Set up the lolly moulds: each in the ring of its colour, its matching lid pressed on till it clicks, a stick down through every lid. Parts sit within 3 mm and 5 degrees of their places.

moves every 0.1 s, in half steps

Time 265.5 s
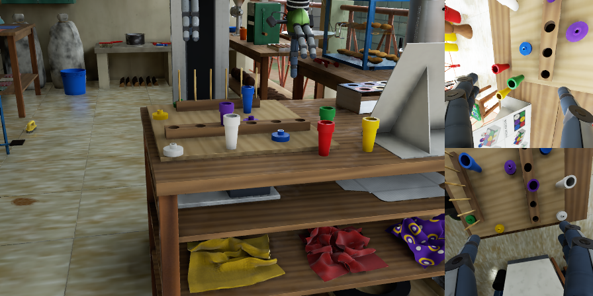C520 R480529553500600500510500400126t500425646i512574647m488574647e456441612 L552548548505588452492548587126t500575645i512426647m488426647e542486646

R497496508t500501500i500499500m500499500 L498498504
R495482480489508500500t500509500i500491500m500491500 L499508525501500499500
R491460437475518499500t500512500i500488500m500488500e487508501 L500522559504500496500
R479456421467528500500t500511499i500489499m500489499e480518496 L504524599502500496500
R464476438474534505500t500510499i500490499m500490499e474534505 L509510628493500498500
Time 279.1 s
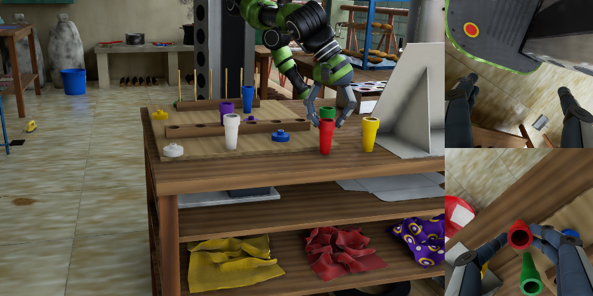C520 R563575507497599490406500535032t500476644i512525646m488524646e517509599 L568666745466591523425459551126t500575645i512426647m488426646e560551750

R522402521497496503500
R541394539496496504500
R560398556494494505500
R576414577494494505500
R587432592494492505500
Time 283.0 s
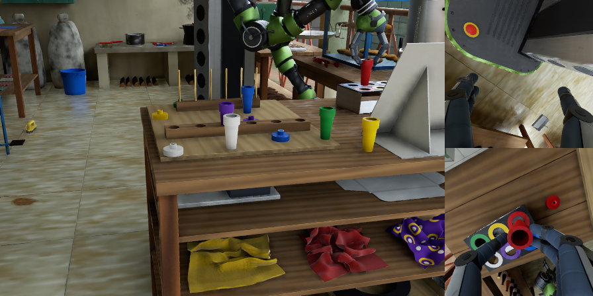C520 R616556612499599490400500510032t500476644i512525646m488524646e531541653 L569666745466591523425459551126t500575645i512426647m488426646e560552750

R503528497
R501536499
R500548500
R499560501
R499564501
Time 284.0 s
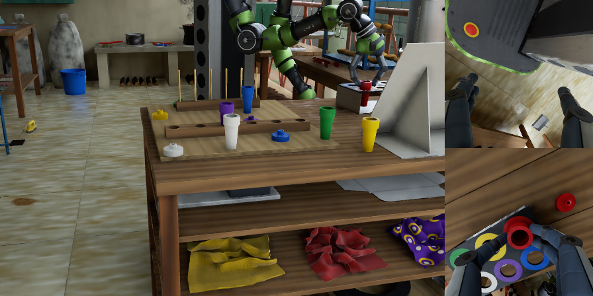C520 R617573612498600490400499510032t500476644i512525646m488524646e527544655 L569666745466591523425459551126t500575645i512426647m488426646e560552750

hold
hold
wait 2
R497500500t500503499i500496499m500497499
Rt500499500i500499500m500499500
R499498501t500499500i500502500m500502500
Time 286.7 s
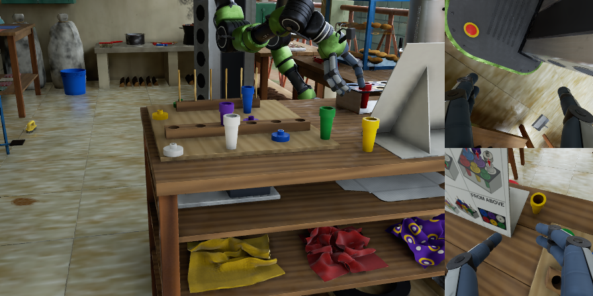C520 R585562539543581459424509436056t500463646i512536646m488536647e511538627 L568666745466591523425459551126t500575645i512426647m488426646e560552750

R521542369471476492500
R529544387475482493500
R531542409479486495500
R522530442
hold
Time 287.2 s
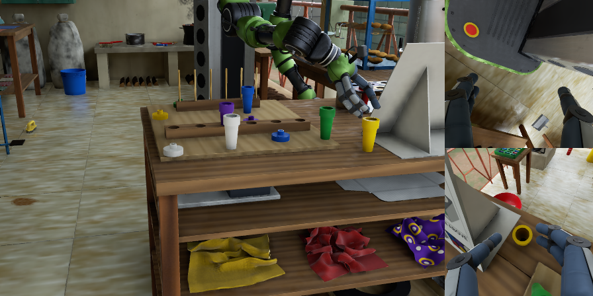C520 R590570517552571453433501426056t500463646i512536646m488536647e515523610 L569666745466591523425459551126t500575645i512426647m488426646e560551750

R506504492497498500500
hold
hold
hold
hold
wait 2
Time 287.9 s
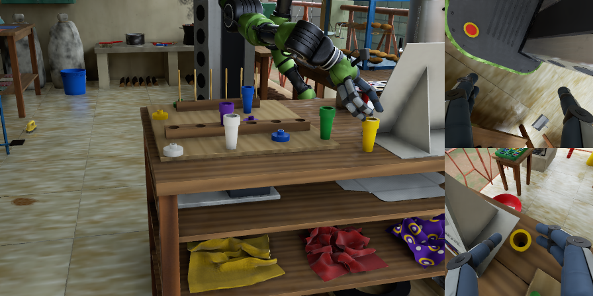C520 R591571516553571453433500426056t500463646i512536646m488536647e516521608 L568666745466591523425459551126t500575645i512426647m488426646e560551750

R501498504
hold
hold
R498514504
R497528506
R497538506
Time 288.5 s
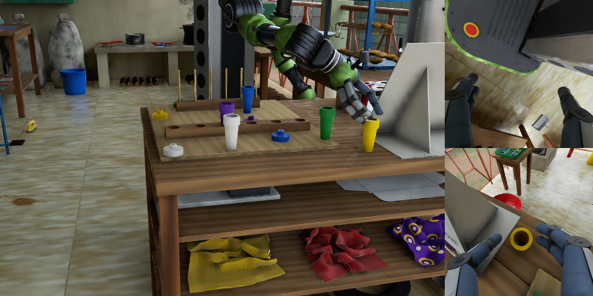C520 R591573516553571453433500426056t500463646i512536646m488536647e516521608 L569666745466591523425459551126t500575645i512426647m488426646e560551750

R496534504t500504500i500496500m500496500
R497526503t500503500i500498500m500498500
R499516501t500507499i500495500m500495500
Rt500502500i500499500m500499500
Rt500505499i500496499m500496499
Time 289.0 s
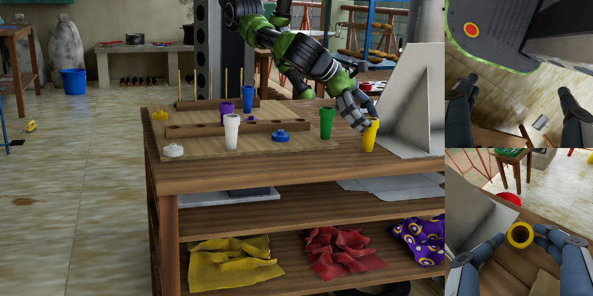C520 R591579517553571453433500426047t500468645i512532646m488532647e516520608 L569666745466591523425459551126t500575645i512426647m488426646e560551750

R500498503t500499500i500499500m500499500
Rt500503500i500496500m500496500
Rt500511501i500489501m500489501
Ri500489500m500488500
Rt500501500i500499500m500499500
Rt500504498i500498499m500498499
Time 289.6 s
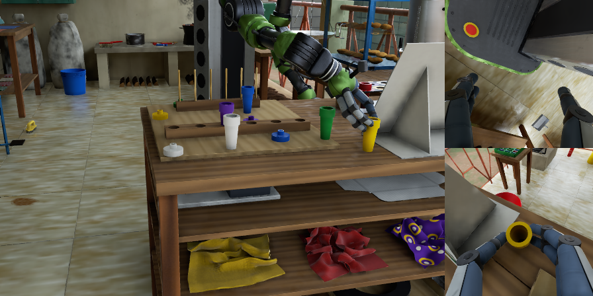C520 R591578517553571453433500426035t500474647i512525647m488525647e516521608 L568666745466591523425459551126t500575645i512426647m488426646e560551750

Rt500508496i500495498m500495498
Rt500510497i500493498m500493498
Rt500510497i500491498m500491498
hold
hold
R497476508
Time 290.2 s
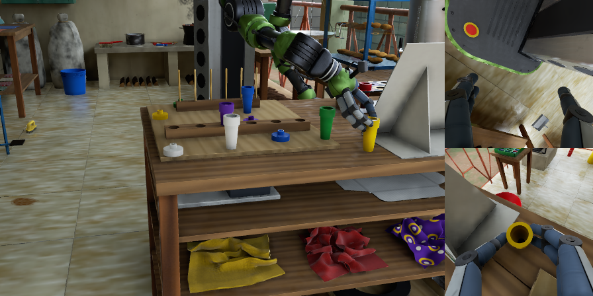C520 R591579517553571453433500426033t500475645i512525647m488525647e516521608 L569666745466591523425459551126t500575645i512426647m488426646e560551750

R493456520500498500500
R488438549501490501500
R482434581503482503500
R481434612504474502500
R484438631506468503500
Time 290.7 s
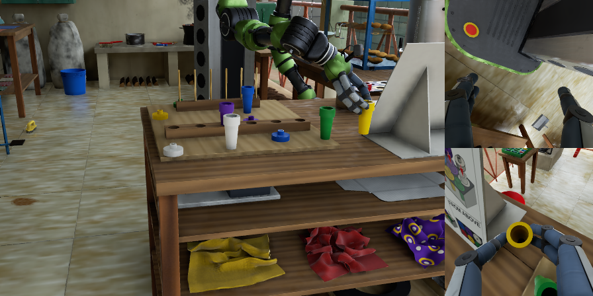C520 R589568526555572457439500421033t500475645i512525647m488525647e513530616 L568666745466591523425459551126t500575645i512426647m488426646e560551750

R494442641506462503500
R508446645506458503500
R526452644506458503500
R543456642504456504500
R559460638503458503500
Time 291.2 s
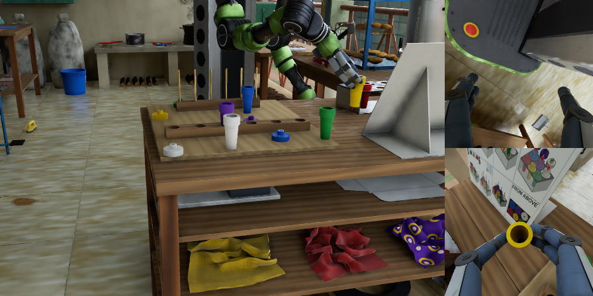C520 R591558554562574475461502408033t500475645i512525647m488525647e512538627 L568666745466591523425459551126t500575645i512426647m488426646e560552750

R569464635501458501500
R581468629501460499500
R587472627500462497500
R591478626500466497500
R591484626499468496500
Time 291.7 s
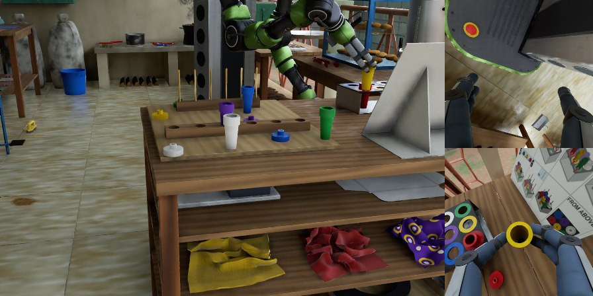C520 R607552579567574492486502401033t500475645i512525647m488525647e519539632 L569666745466591523425459551126t500575645i512426647m488426646e560552750

R591492628499472496500
R588500628497474494500
R582510631497478494500
R575518629499480493500
R564526617
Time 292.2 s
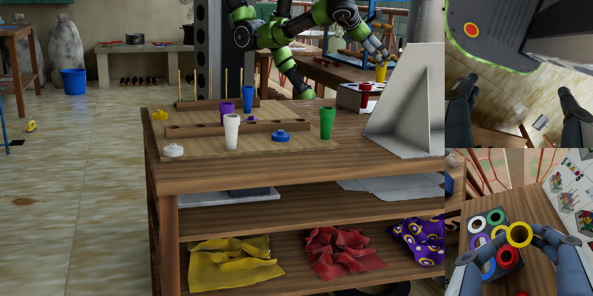C520 R624553604569572502503500400033t500475645i512525647m488525647e525540640 L569666745466591523425459551126t500575645i512426647m488426646e560552750

R551528600
R532520568
R517512539
hold
R500500506
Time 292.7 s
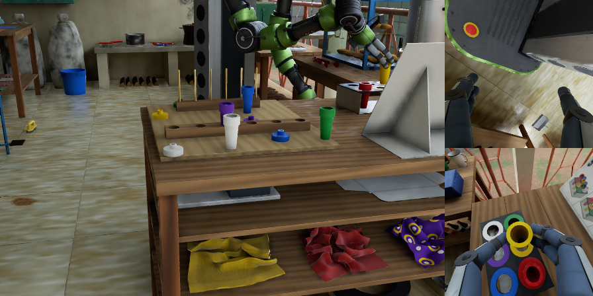C520 R631557617570571504506500400033t500475645i512525647m488525647e526541646 L569666745466591523425459552126t500575645i512426647m488426646e560552750

hold
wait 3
R497498500
R496498498
hold
hold
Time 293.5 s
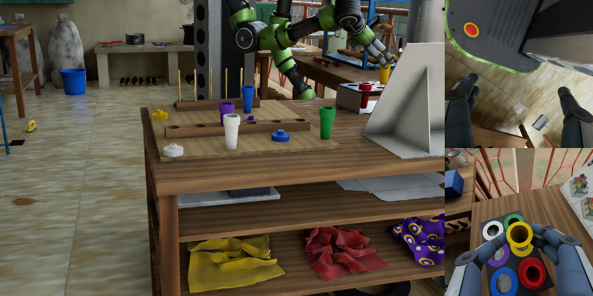C520 R631557617570571504506501400033t500475645i512525647m488525647e526541646 L569666745466591523425459551126t500575645i512426647m488426646e560552750

hold
R497508500498500504500
R497516500498500507500
R497528500
R497536500
R497550500
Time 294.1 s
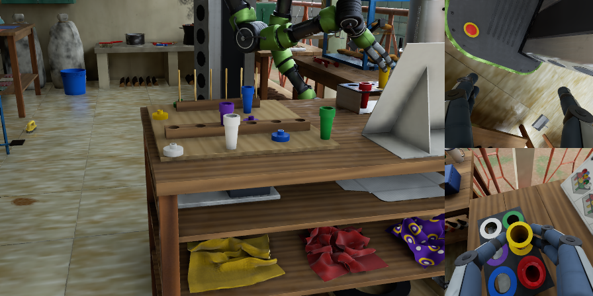C520 R631561617568573504506500400033t500475645i512525647m488525647e526541646 L569666745466591523425459551126t500575645i512426647m488426646e560552750

R496560501
R497566503
R497564503
R499546501
hold
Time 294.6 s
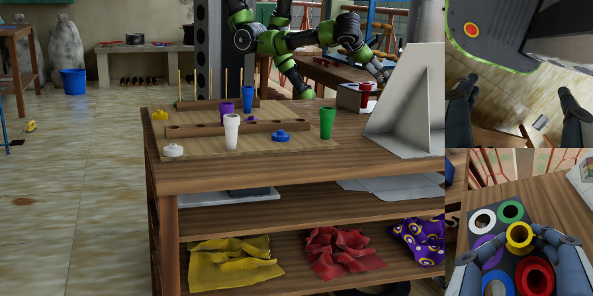C520 R631571617568573504506500400033t500475645i512525647m488525647e525543647 L569666745466591523425459551126t500575645i512426647m488426646e560552750

hold
hold
hold
R497504500t500504499i500496499m500496499
Rt500499500i500499500m500499500
R497502500t500499500i500502500m500502500
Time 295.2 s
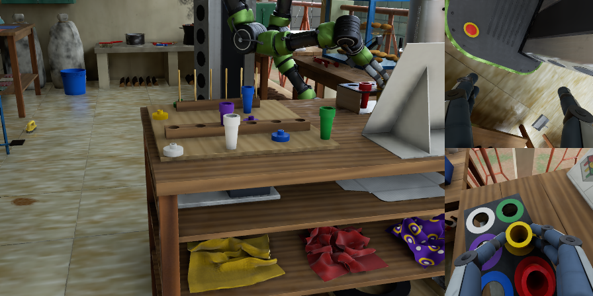C520 R631573617568573504506500400034t500474645i512525647m488524646e524543648 L569666745466591523425459551126t500575645i512426647m488426646e560552750

R497494500t500498500i500503500m500504500
R497476500t500497500i500505500m500505500
R493456493501502501500t500495500i500505500m500507501
R479440468503508506500m500505500
R460438439504514510500t500496500i500503500m500504500
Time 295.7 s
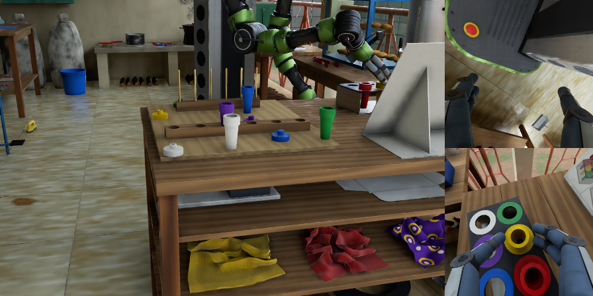C520 R630568616567574503505500400045t500469645i512531647m488531647e525542647 L569666745466591523425459551126t500575645i512426647m488426646e560552750

R442444410507524513500t500494500i500505500m500505500
R428452392509530516500
R420460383512534519500
R416466382513538520500
R414472383512540522500
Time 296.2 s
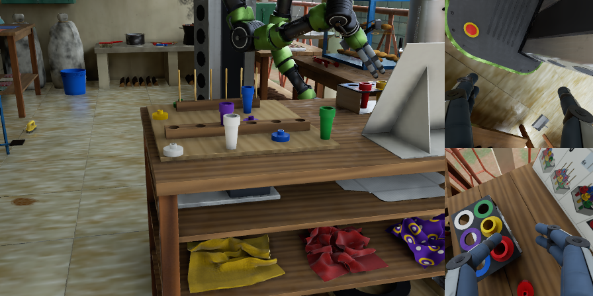C520 R617559596559581496485506401055t500463645i512535647m488535647e523540639 L569666745466591523425459551126t500575645i512426647m488426646e560552750

R413476384513544523500
R412480386513544523500
R413484387512544525500
R413490390512544525500
R416494390512544527500
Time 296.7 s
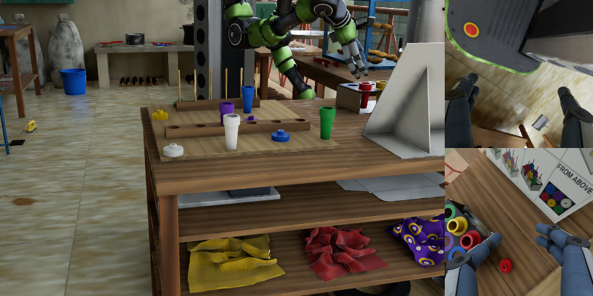C520 R600556573543589489457510410055t500463645i512535647m488535647e520537629 L569666745466591523425459551126t500575645i512426647m488426646e560552750

R416500390512544527500
R414506389512544527500
R414514386512542527500
R416522385512542527500
R417530383512538527500
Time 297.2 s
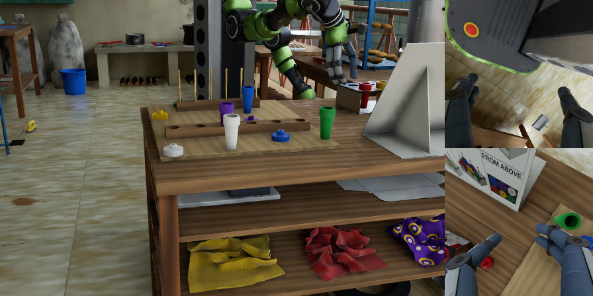C520 R583558551523597488431507428055t500463645i512535647m488535647e518529618 L569666745466591523425459551126t500575645i512426647m488426646e560551750

R421536385510536526500
R429540396509530522500
R443538414508524517500
R460528444
hold
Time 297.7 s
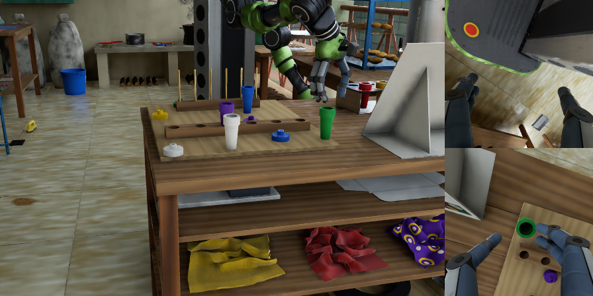C520 R570566531507599492418501443055t500463645i512535647m488535647e517517605 L568666745466591523425459551126t500575645i512426647m488426646e560551750

hold
hold
hold
hold
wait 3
R503498503
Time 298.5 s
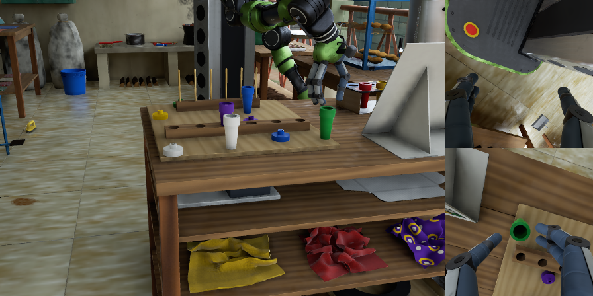C520 R568567530506599492417500444055t500463645i512535647m488535647e517517604 L568666745466591523425459551126t500575645i512426647m488426646e560551750

hold
hold
hold
hold
R497512503
R497528503
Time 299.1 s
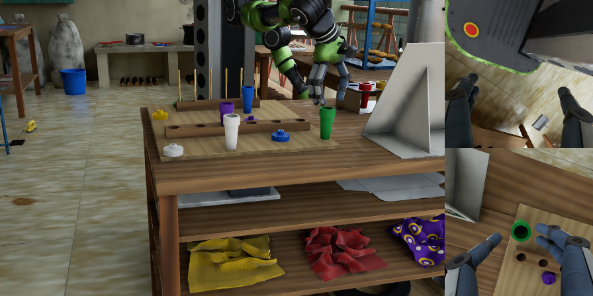C520 R569567530506599492417500444055t500463645i512535647m488535647e517516604 L569666745466591523425459551126t500575645i512426647m488426646e560551750

R497538503
R498536504499500501500t500504500i500496500m500496500
R500526503t500503500i500498500m500498500
R498516504t500506499i500495499m500495499
Rt500501500i500499500m500499500
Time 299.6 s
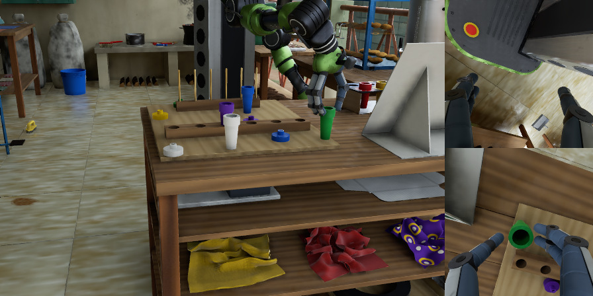C520 R569573530506599491417500444049t500466645i512533647m488533647e517517605 L569666745466591523425459551126t500575645i512426647m488426646e560551750

Rt500504500i500496500m500496500
Rt500500501i500500501m500500501
Rt500503500i500496500m500496500
Rt500511500i500489500m500489500
Rt500512500i500488500m500488500
Rt500502499i500498499m500498499
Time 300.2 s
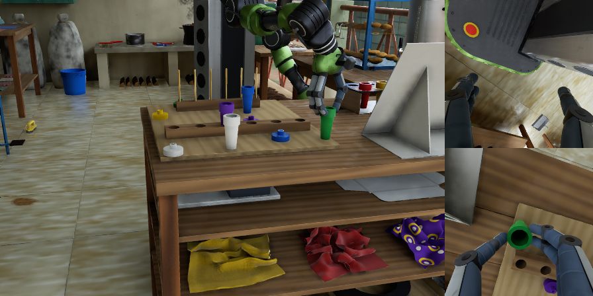C520 R568574530505599491417499444033t500475646i512525647m488524647e517517605 L568666745466591523425459551126t500575645i512426647m488426646e560551750

Rt500504498i500496498m500497498
Rt500508497i500493498m500494498
Rt500509497i500493498
Rt500509498i500492498m500493499
hold
